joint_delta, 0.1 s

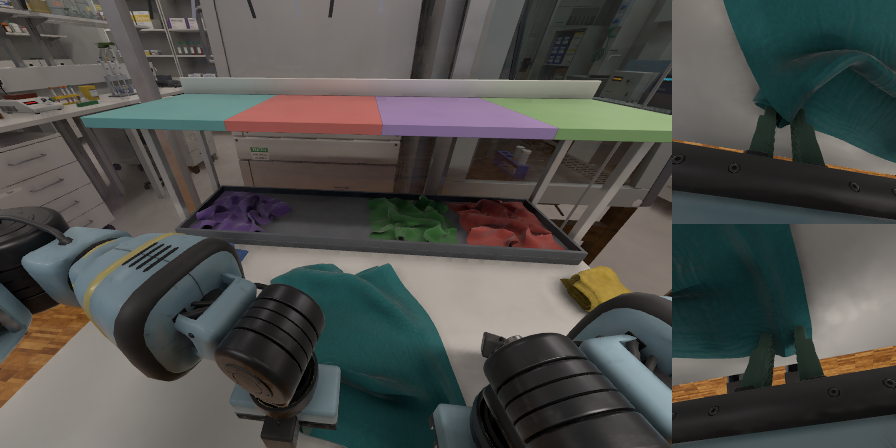R joints 119 41 -90 144 86 -91 103, 312 -140 816, 1 0 -100, 1 -100 0, 22. L joints 123 27 -93 132 87 -88 106, 336 72 815, 0 0 -100, 0 -100 0, 17. Torso joints 307. Base. Head 6 35. Camera 231 9 1224, 81 8 -58, 10 -99 0

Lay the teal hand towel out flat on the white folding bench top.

R495513497499498503487505 L497505493502495498497506 B500500500
